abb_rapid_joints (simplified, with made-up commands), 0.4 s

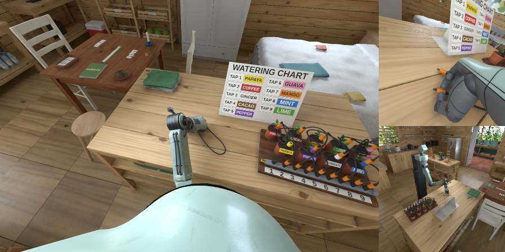R joints -23 12 112 -32 -97 64, 613 118 820, 20 14 -97, 66 -75 3, 2, tips 22 40 128, 24 69 130, 8 53 82, -13 50 73. Torso joints 550. Base. Camera 103 18 1522, 59 15 -79, 25 -97 0
MoveAbsJ [-22.9,12.1,112.2,-32.2,-96.6,64.4], v10, fine, tool0;
g_MoveTo 1.7;
Set_thumb [22.4,39.8,128.3];
Set_index [24.4,68.6,130.4];
Set_middle [8.2,52.8,82.2];
Set_ring [-13.5,49.7,72.9];
Set_torso [549.5];
Set_base [0.0,0.0,0.0];

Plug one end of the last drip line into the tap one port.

MoveAbsJ [-22.9,13.1,113.6,-32.4,-98.7,63.1], v40, fine, tool0;
g_MoveTo 0.0;
Set_thumb [23.0,45.4,126.4];
Set_index [25.5,63.4,128.5];
Set_middle [8.2,52.8,80.6];
Set_ring [-13.5,50.8,70.9];
Set_base [-0.1,0.0,0.0];
